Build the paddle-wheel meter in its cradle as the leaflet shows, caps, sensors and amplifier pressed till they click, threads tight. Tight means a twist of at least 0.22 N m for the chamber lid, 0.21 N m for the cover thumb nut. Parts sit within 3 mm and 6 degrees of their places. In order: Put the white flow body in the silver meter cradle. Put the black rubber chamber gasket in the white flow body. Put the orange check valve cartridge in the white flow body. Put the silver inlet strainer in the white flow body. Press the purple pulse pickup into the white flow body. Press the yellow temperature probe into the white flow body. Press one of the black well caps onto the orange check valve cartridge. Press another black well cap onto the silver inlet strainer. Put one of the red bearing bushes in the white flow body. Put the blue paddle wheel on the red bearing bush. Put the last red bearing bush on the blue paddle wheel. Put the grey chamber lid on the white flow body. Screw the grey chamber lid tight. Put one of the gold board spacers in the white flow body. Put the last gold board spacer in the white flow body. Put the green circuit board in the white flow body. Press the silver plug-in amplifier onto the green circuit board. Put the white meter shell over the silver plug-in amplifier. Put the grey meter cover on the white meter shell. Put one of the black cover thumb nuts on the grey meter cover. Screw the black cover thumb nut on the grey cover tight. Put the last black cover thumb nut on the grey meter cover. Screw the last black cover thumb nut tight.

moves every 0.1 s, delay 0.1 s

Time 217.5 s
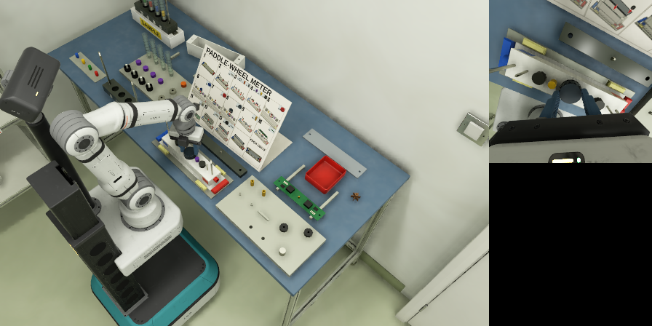C556 R451827486500600500594500465042e391726430

R500500500500514500500
hold
hold
R500500500500500500514
R500500500500500500513
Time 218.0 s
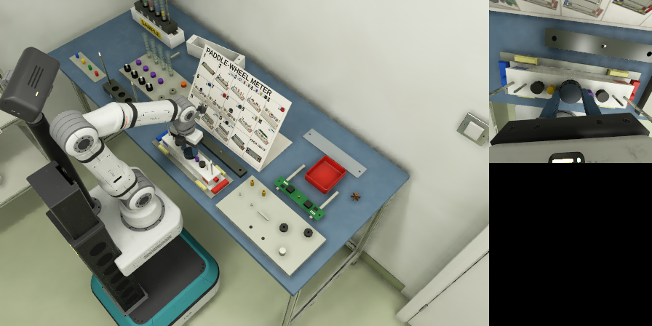C556 R451827486500600500584500446042e390727430

hold
hold
hold
hold
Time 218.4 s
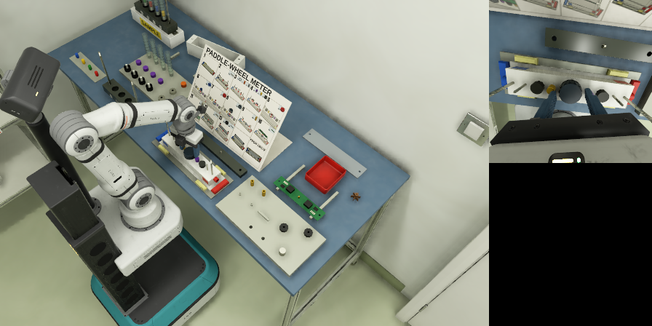C556 R451827486500600500584500446055e390727430

R500500500500496500500
R500499500500478500500
R500498500500458500500
R500499500500448500500
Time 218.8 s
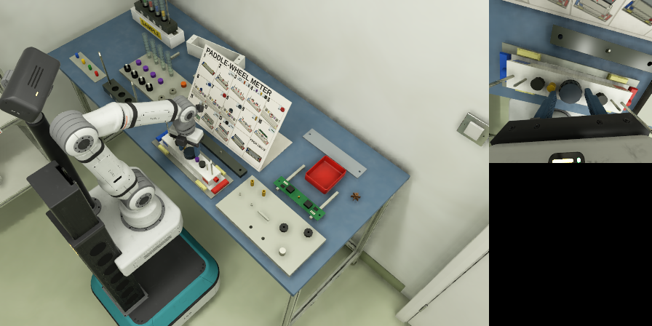C556 R451827486500600500593500464055e390727430

R500500500499446500500
R500500500499445500500
R500499500500445500500
R500499500500445500500
